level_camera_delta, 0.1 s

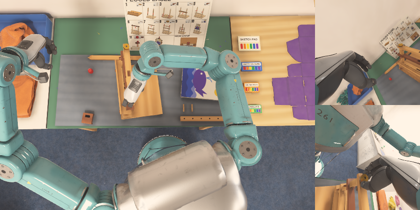R -96 820 174, -21 98 -1, -50 -12 -86, 16, tips 13 31 124, 24 64 125, 6 61 125. L -336 646 264, 0 100 0, -5 0 -100, 33, tips 15 -23 125, 24 -70 125, 7 -71 126. Base. Camera 1154, 0 98 18, 100 0 0

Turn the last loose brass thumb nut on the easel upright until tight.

R501500500488554499485t504517495i498490497m500493497 L500500500500500500501t500499500i500499500m500500500 B500500500
